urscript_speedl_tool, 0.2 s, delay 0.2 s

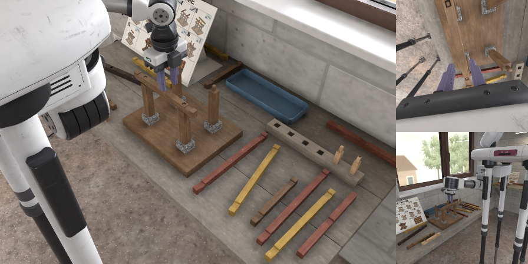R -88 676 851, 0 100 0, 72 0 70, 32. Base. Camera 925, -1 72 70, 100 1 0

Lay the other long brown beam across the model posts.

speedl(in_tool([0.000, 0.000, 0.000, 0.00, 0.00, 0.00]), a=5)
rq_move(181)
set_base([0.000, 0.000, 0.00])
